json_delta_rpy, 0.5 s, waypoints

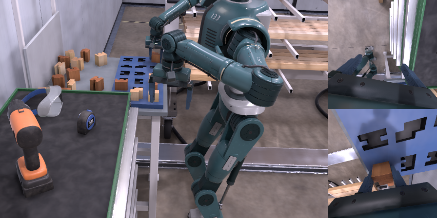R 308 -461 48, -2 -26 -97, 100 -7 0, 46. L 300 340 233, 0 0 -100, 94 -34 0, 110. Base. Camera 408 1358 825, -7 -85 -52, -100 6 4

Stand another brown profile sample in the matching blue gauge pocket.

{"right": {"position": {"x": -0.1, "y": -0.1, "z": -0.9}, "rotation": {"roll": 0.0, "pitch": 0.1, "yaw": 0.5}, "grip": 0.52}, "left": {"position": {"x": 0.3, "y": -0.4, "z": 0.0}}, "base": {"forward": -0.3, "left": 0.1, "turn_left": 0.0}}
